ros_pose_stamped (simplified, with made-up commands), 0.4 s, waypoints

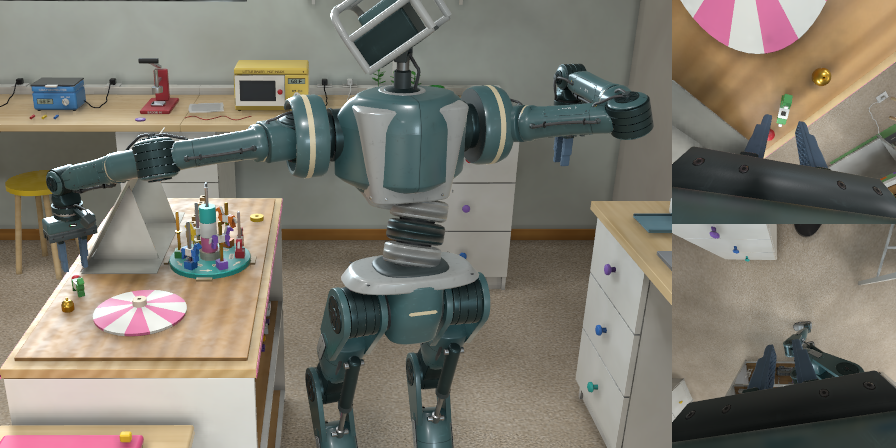R 123 -461 280, 0 0 -100, -100 -1 0, 24. L 198 739 87, 0 0 -100, -36 93 0, 34. Base. Camera -1608 561 887, 90 -23 -38, -24 -97 0
right_pose: {position: {x: 0.1227, y: -0.4611, z: 0.2800}, orientation: {x: -0.709, y: 0.705, z: 0.001, w: 0.001}}
right_gripper: {position: 0.0239}
left_pose: {position: {x: 0.1977, y: 0.7385, z: 0.0867}, orientation: {x: -0.183, y: 0.983, z: 0.002, w: 0.001}}
left_gripper: {position: 0.0344}
base: {forward: 0.0000, left: 0.0000, turn_left: 0.000}

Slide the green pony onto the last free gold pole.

left_pose: {position: {x: 0.1969, y: 0.7376, z: 0.0380}, orientation: {x: -0.183, y: 0.983, z: 0.005, w: 0.003}}
